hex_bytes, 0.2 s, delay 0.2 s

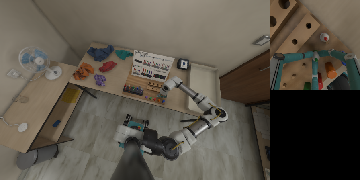R 275 973 304, 0 100 0, -5 0 -100, 11, tips 0 -10 198, 12 7 198, -10 5 198. Base. Camera 1000, 0 93 36, 100 1 0

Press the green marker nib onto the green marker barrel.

8027FE7BD800800800FFF8007F780C81A81280D7F281580F800800800
